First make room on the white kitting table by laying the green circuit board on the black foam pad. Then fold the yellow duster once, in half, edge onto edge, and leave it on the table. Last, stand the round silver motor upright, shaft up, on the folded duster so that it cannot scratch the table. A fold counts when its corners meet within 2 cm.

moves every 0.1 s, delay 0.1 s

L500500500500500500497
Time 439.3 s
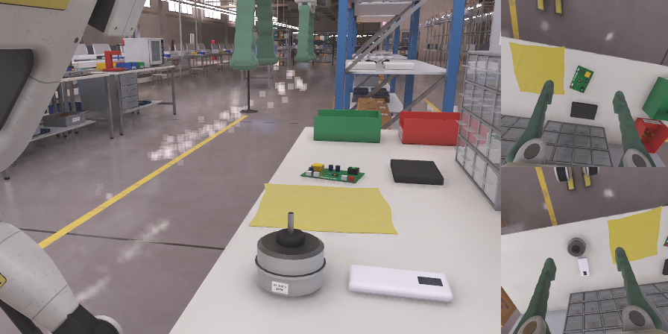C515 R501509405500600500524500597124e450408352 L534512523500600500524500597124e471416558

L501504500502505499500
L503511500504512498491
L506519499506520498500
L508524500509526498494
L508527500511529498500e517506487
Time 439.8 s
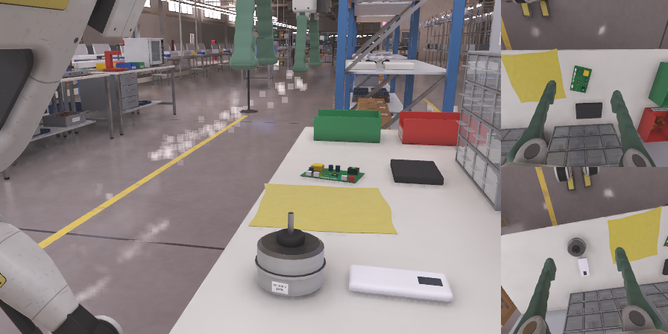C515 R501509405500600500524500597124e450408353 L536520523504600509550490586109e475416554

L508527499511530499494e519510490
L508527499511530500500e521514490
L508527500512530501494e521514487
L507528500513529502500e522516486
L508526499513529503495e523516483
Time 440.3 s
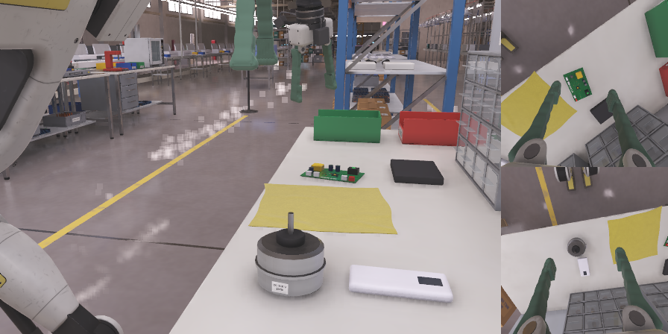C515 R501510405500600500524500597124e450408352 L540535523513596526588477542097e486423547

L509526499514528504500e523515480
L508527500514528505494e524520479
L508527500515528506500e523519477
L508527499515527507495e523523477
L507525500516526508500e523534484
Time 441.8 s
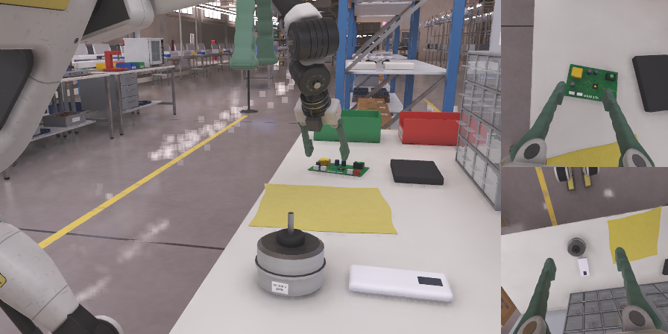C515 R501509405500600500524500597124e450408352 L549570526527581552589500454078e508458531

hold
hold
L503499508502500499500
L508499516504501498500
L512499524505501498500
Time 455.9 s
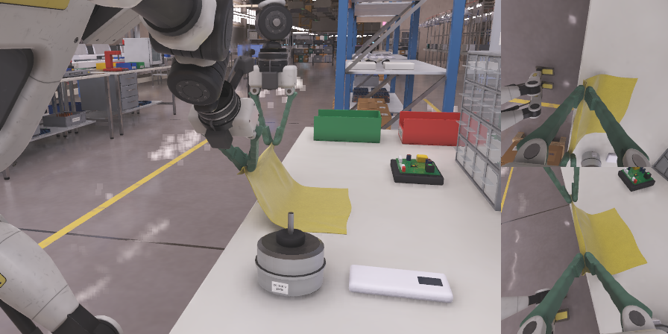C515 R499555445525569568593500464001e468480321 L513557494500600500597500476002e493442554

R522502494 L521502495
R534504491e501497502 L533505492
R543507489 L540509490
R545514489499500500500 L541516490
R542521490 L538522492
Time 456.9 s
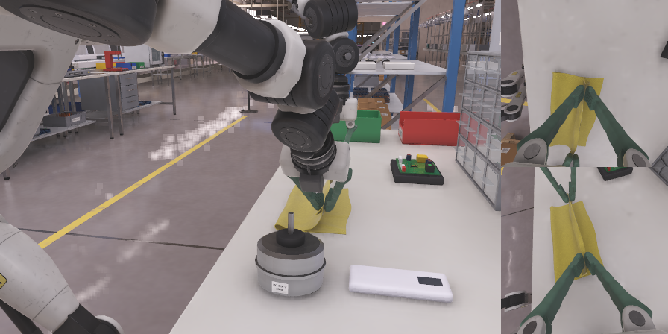C515 R534574436523572566594501466001e471489331 L546576486499600500597501477002e507458534

R510514498499500499528 L509513497500500499528e505510493
R503510499 L503510500
R500504500
hold
hold
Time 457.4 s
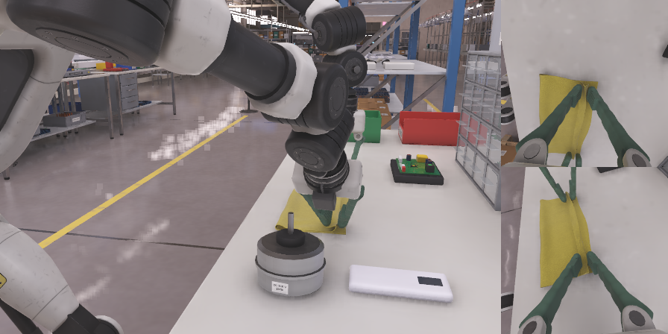C515 R537578435524572565594500466025e472491333 L548580486500600500597500477025e508461532

hold
hold
hold
hold
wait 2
R497491494501502500500 L500495500
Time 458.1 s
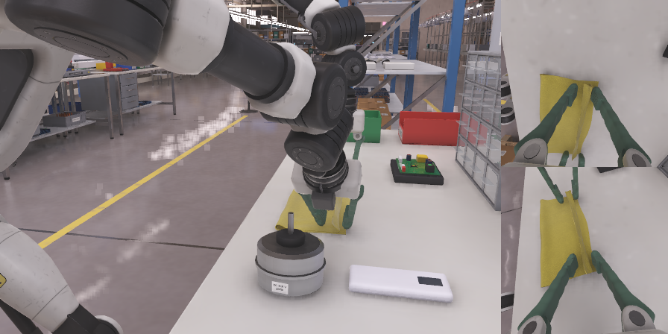C515 R537578435524572565594500466029e472491333 L548580486500600500597500477030e508461532

R493481486502505499500 L500490500
R489472478503507498500 L499484500
R486468473503508498530 L499480500500500500503
R484470468505511497500 L500476502
R482477464507513497540e470498449 L499475505500500500526
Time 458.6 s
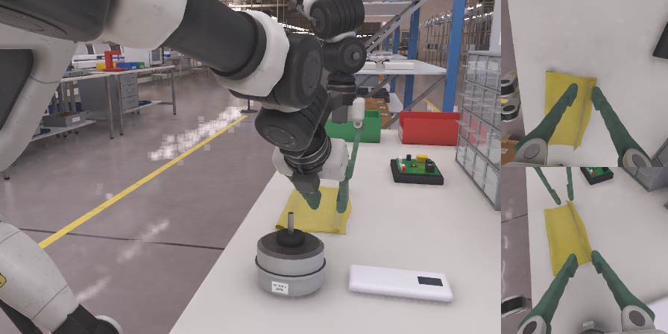C515 R530564423536567564588498452030e463486313 L548571486500600500597500477033e506455534

R480482461508514496540 L498476509
R479485460508513496540 L498477512500500500538
R478491459507511497540 L497478515
R479497458505508498540 L497479516501500500533
R479504459502504499538e461503468 L496480516
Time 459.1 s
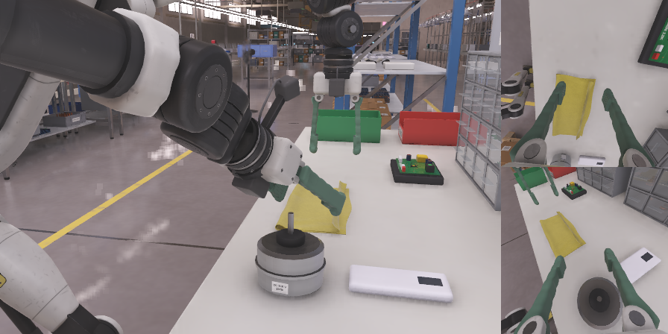C515 R518557401555557562575500434097e441490289 L547558493500600500597500477086e502447541

R480508462501501499527e464500473 L497480516500500501529
R484508471 L498482514
R488506481 L497486512500500500508
R495503490 L498490508
R498502496 L499494506
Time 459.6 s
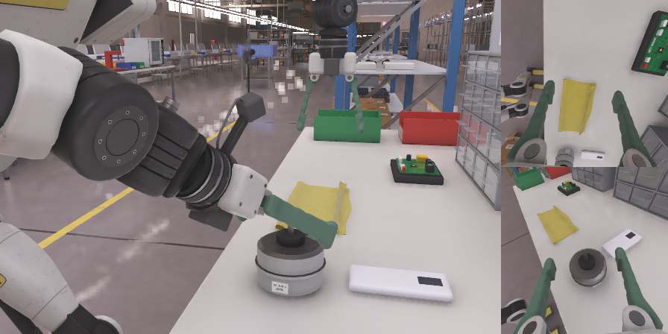C515 R510560387556555562574500433124e427490280 L545549500500600500597499477121e497443547

L500497503
hold
hold
L499503495500493500500
L498507489500486499500
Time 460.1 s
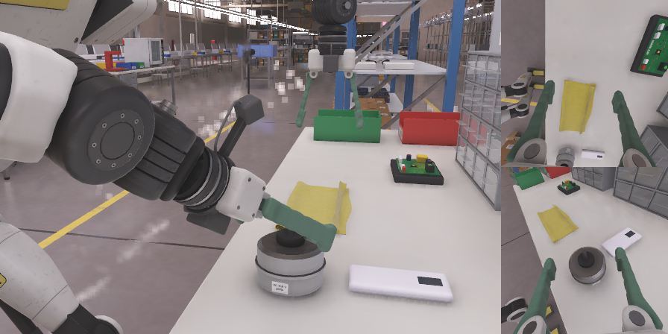C515 R510560387556556562574500433124e427490280 L545549499500600500598500481121e497442547

L496511484500481499500e506511497
L495513480499477498500
L495515479499475498500
L495514478498475498500
L495514478498474498500
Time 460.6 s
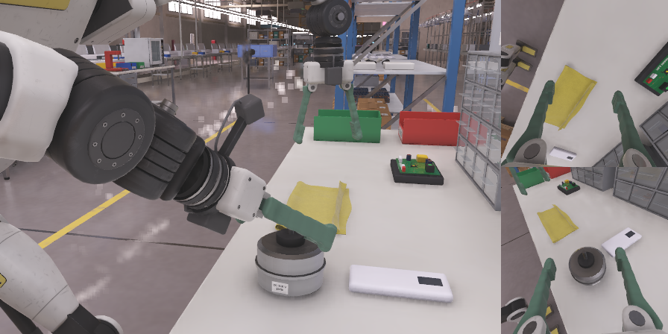C515 R510560387556556562574500433124e427490280 L542556489504600499597496523121e501448544

L495514479498474498500
L495514478498475498500
L495514479497475498500
L495514479497474498500e507514493
L494513479497474498500e507515491
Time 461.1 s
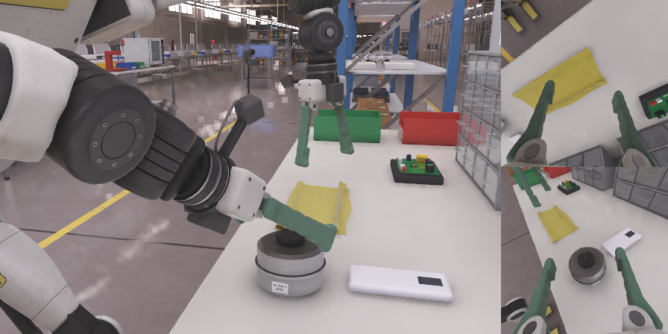C515 R510560387556556562574500433124e427490280 L539564478508600498575495566121e505454538

L494514479497475499500
L495514479497475499500
L496513478496475498500
L495514480496476498500
L496510485497481499500
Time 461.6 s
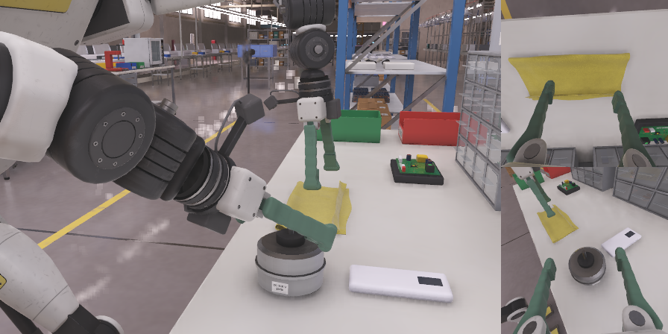C515 R510560387556556562574500433124e427490279 L536571466512599497536498593121e508461531

L497507489498488499500e503512494
L499503494499494499500e502510498
L499502498499497500500e500506502
hold
hold
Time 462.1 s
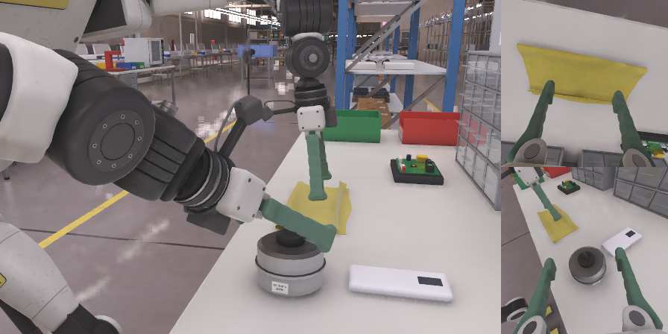C515 R510561387556556562574500433124e427490280 L535573463513599496524500597121e509465529

L501499500
hold
L501502500
L502510502500500499500
L504518504500500498500
L505518503
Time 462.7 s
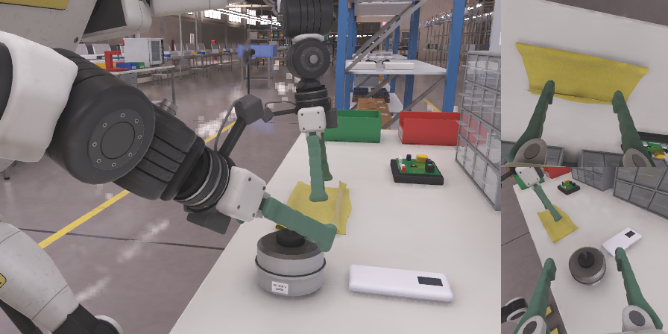C515 R510560387556556562574500433124e427490280 L536576464514599496524500597121e510467529

L506513500e501510499
L507506498e501510499
L507502498e500508501
L507498498e500508501
L508497498e500508501
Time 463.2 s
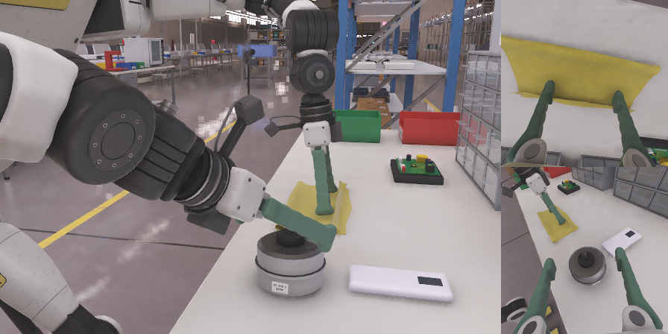C515 R510560387556556562574500433124e427490280 L540580463515599496524500597121e510472529

L508498498e500509501
L510498497e500511500
L510500498e500515499
L509499498e500514499
L505489499e500499500
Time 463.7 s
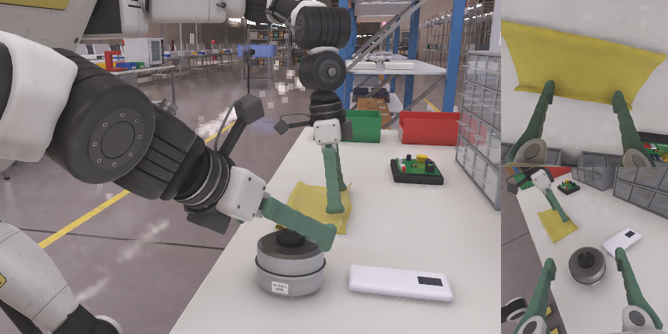C515 R510560387556556562574500433124e427490280 L545580462515599496524500597121e510478528

L502478501e500481501
L502468510e497466508
L501467522e493464517
L503472534e488468527
L503480542e485477533
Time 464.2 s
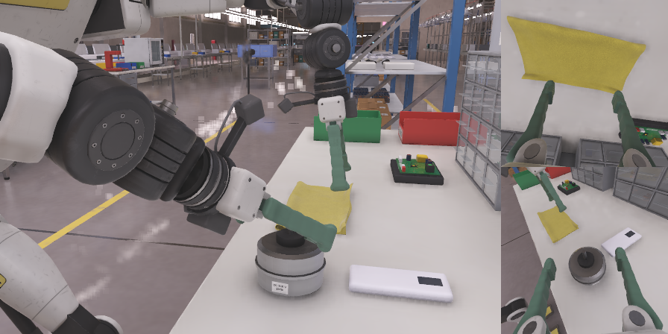C515 R510560387556556562574500433124e427490280 L546566468516599496524500597121e507463536

L504483545e483487536
L505483544
L504484545e481488531
L504483545e480485528
L504484544e480487526
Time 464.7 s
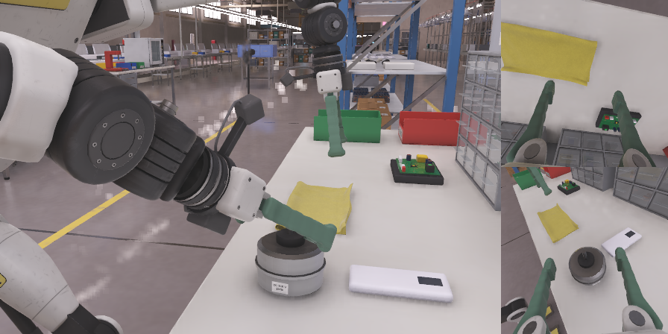C515 R510560387556556562574500433124e427490280 L549556493515599496524500597121e497456554

L503485541e481489523
L503488532e485489516
L502492521e490492510
L501496511e495497505
L501498505e498498502
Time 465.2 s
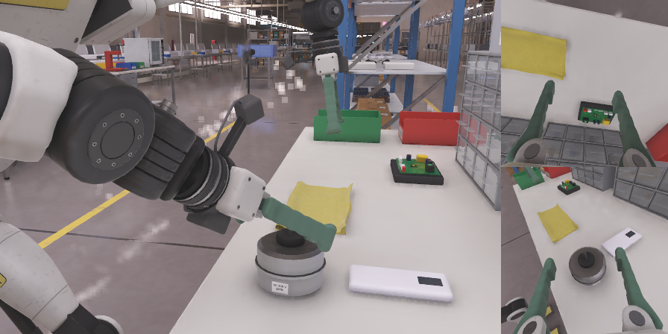C515 R510560387556556562574500433124e427490280 L551550510515599496524501597121e490452563

hold
hold
hold
hold
L500503497501506500494
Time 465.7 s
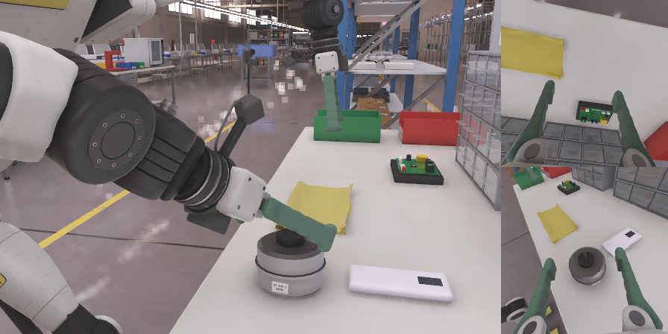C515 R510560387556556562574500433124e427490280 L551550510515599496524500597121e490452562

L500505493502513501483
L501508490503519501500
L501509488504522501477
L500510487504524502500
L500510487503525502487
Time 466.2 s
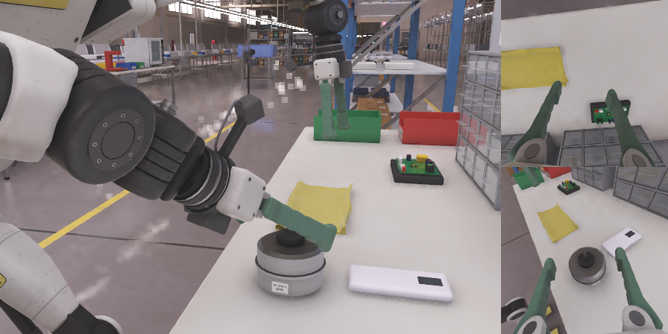C515 R510560387556556562574500433124e427490280 L551554505512599497557496582093e495451556

L500510487503525501500
L500510487503525501485
L500510487503524502500e509503487
L501510487502524502485
L501510487502525502500
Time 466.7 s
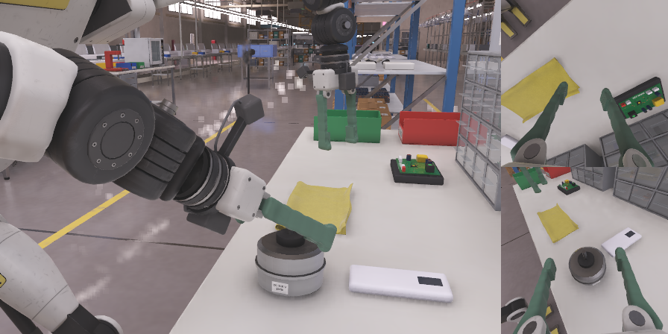C515 R510561387556556562574500433124e427490280 L551560498507600498588495547063e500451548

L500510488502525501485
L500510488502525501500
L500510487502525502485
L500510487502525502500
L501510487501524502485e508507485
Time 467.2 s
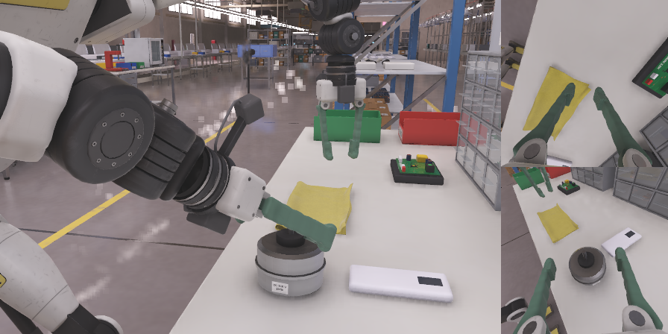C515 R510560387556556562574500433124e427490280 L551565491503600499600497501036e504451538

L500510488501524502500e507510489
L500510489501523502491e507513490
L500507490500518501500e505510491
L500505493500512501500e503503495
L500503497500507500500e501501497
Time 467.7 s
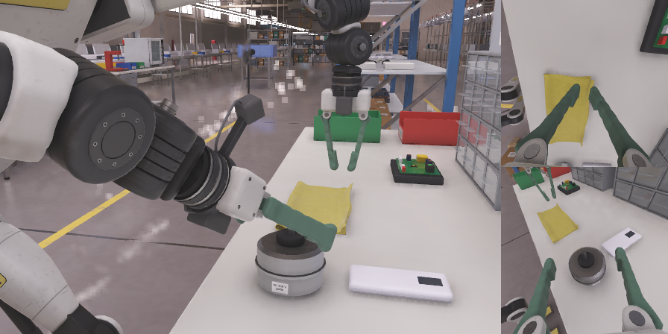C515 R510560387556556562574500433124e427490280 L551570485500600500594500465020e507456532

L500501499500503500500
hold
hold
hold
L502511503
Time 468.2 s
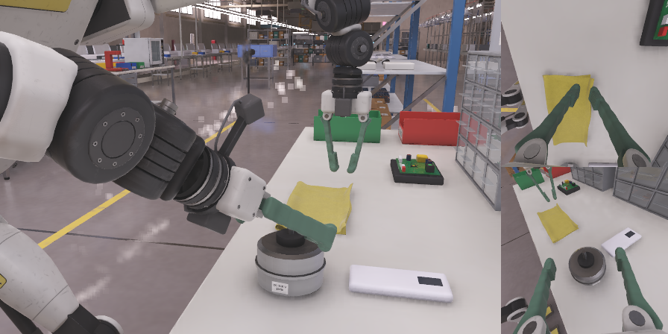C515 R510560387556556562574500433124e427490279 L551570485500600500593500462020e507456532

L505521504
L505522503
L505517501
L504515499e504514497
L503513499e504516499
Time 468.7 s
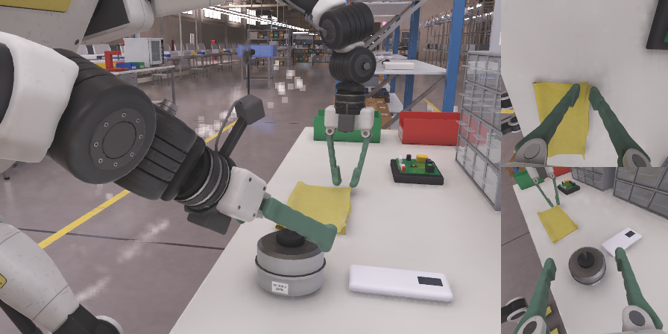C515 R510560387556556562574500433124e427490280 L553580486500600500593500463020e509463530

L502508500e502509500
Le501504501
hold
L500502500500500500490
L500502500500500500490
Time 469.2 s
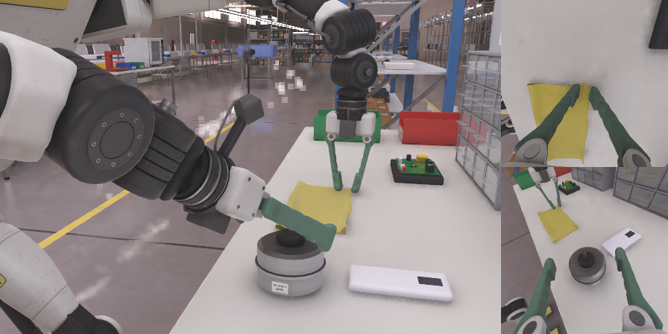C515 R510560387556556562574500433124e427490280 L554581486500600500593500463020e509465530

L500502500500500500490
L500502500500500500493
L500501500500500500495
hold
hold
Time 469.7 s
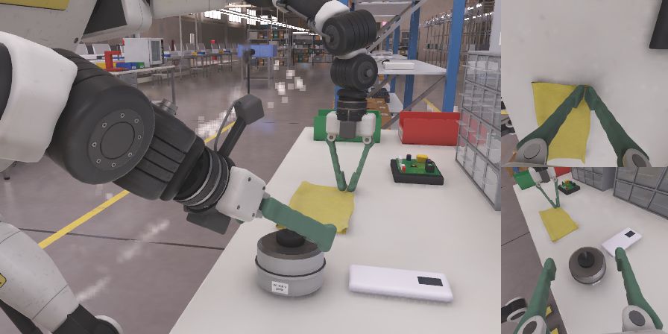C515 R510560387556556562574500433124e427490280 L554582486500600500593501463002e509465530

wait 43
L500501500500500500524
hold
hold
hold
L500503500500500500500
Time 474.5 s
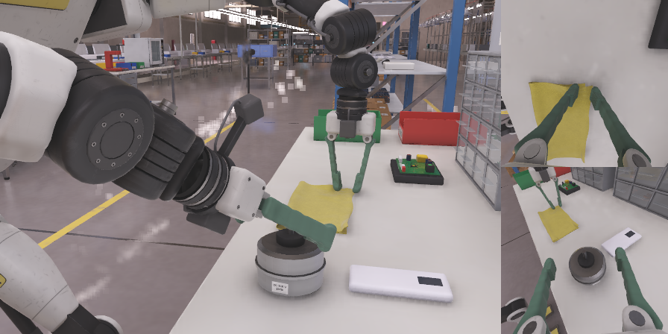C515 R510560387556556562574500433124e427490280 L554581486500600500593500463026e509465530

hold
L499501501
L500492501
L500481501
L499468503
L496460508
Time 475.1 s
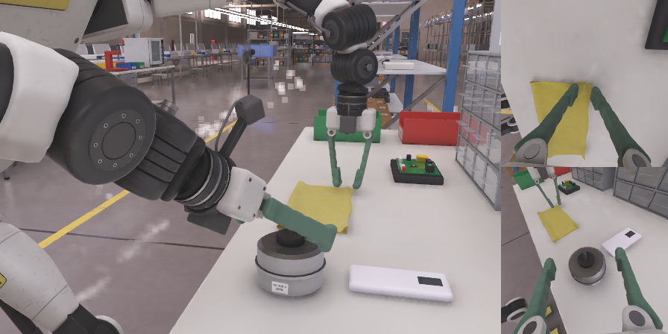C515 R511561387556556562574500433124e427490280 L554577486500600500593500462026e509462531

L492459516
L489463522
L488466524e484484527
L488468523
L491476518
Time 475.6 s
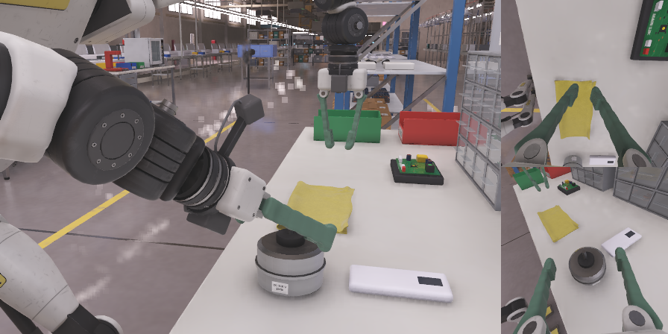C515 R510560387556556562574500433124e427490280 L549555496500600500593499463026e500449545

L494484512
L497492506
L499497502
L500500501
hold
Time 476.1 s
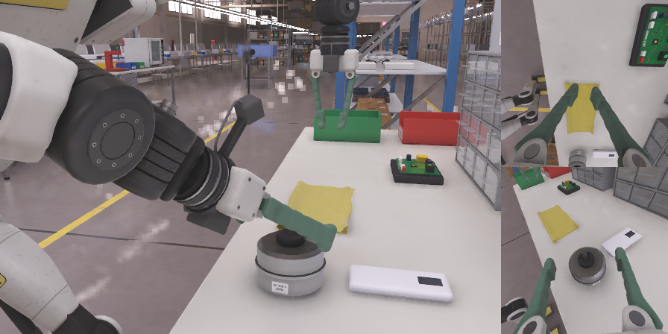C515 R510560387556556562574500433124e427490280 L546549501500600500593500463026e498446549

L500500500
hold
R501502501
R505511505
R509521510
R511528513
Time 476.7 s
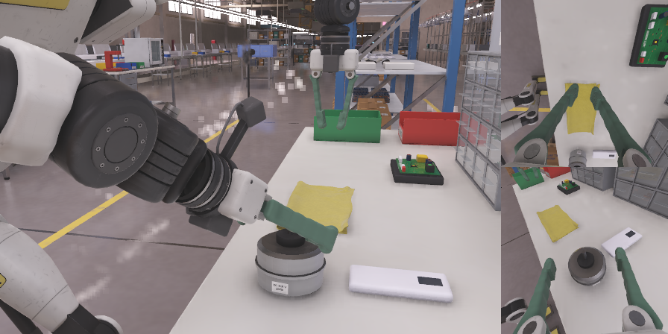C515 R512564389556556562574500433124e430493282 L546549501500600500593500463026e498446548

R512529513e517517516
R509525511
R505519507
R502510503
hold
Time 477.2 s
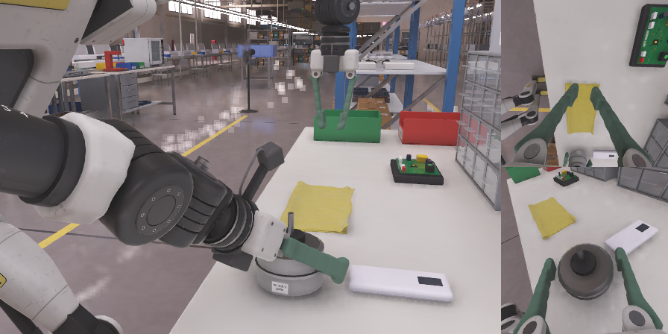C515 R517577394555556562574500433124e436500288 L547549501500600500593500463026e498446548

hold
R500499500500500500460
R500500500500500500460
R500500500500500500460
R500500500500500500460
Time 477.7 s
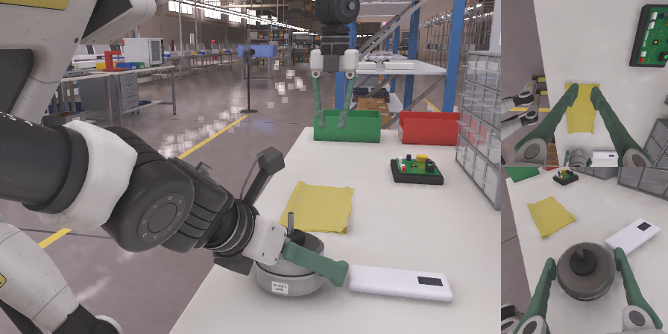C515 R517577394556556562574500433109e436500288 L547549501500600500593500463026e498446548

R500500501500500500465
hold
R500498501
R500489502
R500478503
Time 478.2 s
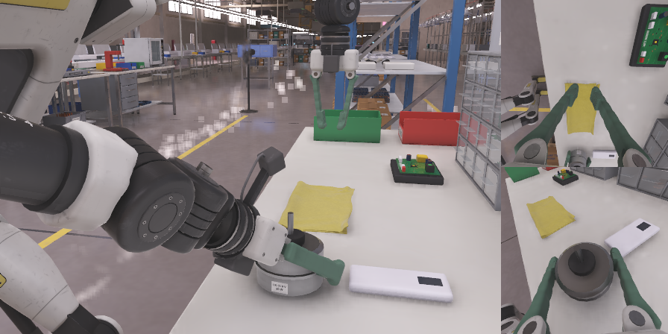C515 R516576394555556562574500433105e436500288 L547549501500600500593500463026e498446548

R503470506
R501473507
R501483505
hold
hold
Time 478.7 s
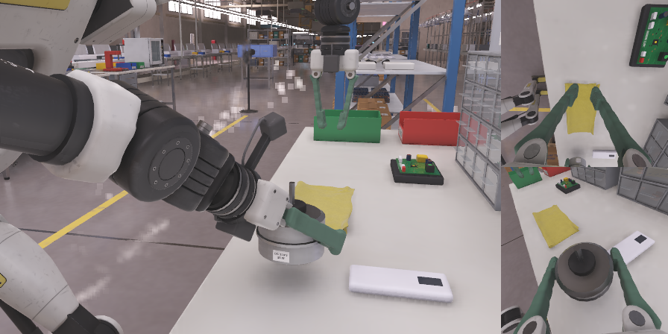C515 R518567396556556562574500433105e437496287 L547549501500600500593500463026e498446548

R499497499
hold
hold
R499496500499500501500
hold
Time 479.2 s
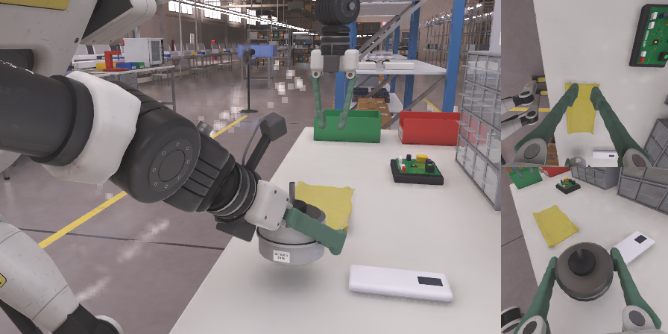C515 R518567396556556562574500433105e437495287 L547549501500600500593500463026e498446548

hold
hold
R502498513
R506498527e521503519
R510497540e530504529
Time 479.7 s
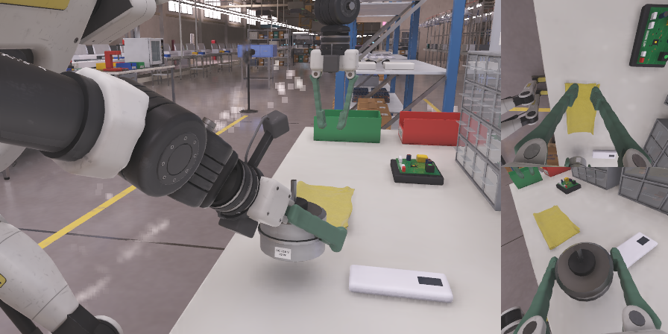C515 R519567402555556562574500433105e442496291 L547549501500600500593500463026e498446548

R513496546e533503534
R513497550e533505539
R513497550e531505541
R512497550e529505543
R513497550e526504544
